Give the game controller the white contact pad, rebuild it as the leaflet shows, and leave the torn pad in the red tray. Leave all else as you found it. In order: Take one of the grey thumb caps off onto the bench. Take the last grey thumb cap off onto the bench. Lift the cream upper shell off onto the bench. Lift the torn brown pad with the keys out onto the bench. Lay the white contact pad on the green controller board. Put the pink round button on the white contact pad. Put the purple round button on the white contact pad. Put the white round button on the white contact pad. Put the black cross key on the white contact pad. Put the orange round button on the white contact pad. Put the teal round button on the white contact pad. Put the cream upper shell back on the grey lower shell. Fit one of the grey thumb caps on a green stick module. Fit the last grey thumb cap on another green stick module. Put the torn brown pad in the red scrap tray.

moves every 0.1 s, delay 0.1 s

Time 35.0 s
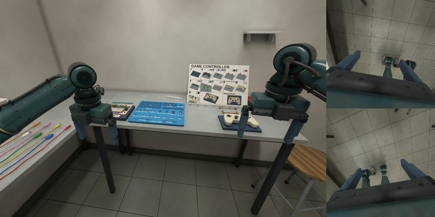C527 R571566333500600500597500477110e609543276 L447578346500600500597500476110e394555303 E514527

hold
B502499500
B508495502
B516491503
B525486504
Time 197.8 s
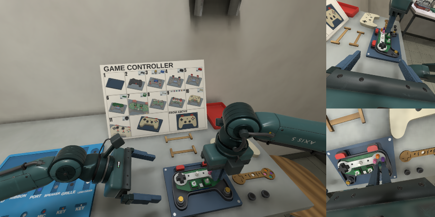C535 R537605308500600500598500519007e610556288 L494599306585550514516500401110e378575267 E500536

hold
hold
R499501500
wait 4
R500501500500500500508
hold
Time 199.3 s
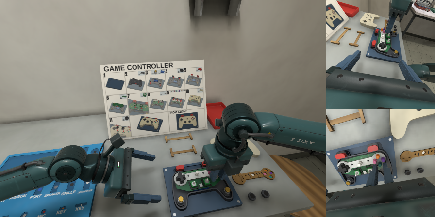C535 R537605308500600500598500519015e610556288 L494599306585550514516500401110e378575267 E500536

R501487502500503500500
R503486505500506500517
R503488506500507500500
R502492505500507500500
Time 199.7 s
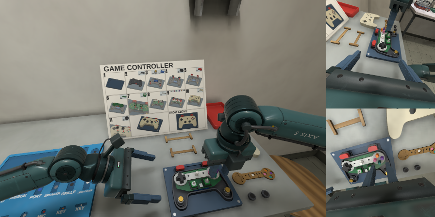C535 R538600309500600501599500514033e610554288 L494599306585550514516500401110e378575267 E500536

R501495503500505500500
R500498501
hold
hold
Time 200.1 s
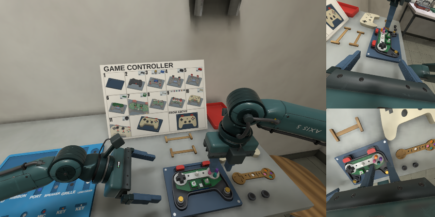C535 R538598311500600500600500507035e610553289 L494599306585550514516500401110e378575267 E500536

R502501504500504500503
R505501509500509500509
R508501512500514500500
R509501513500516500505
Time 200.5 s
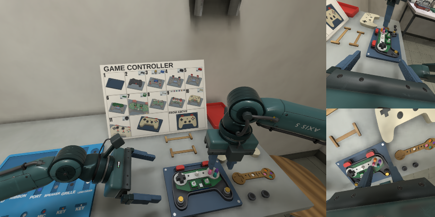C535 R540598313500600500600500498044e610553288 L494599306585550514516500401110e378575267 E500536

R510501514500517500500e504496497
R510501514500517500505
R510501515500517500500
R510501515500517500505
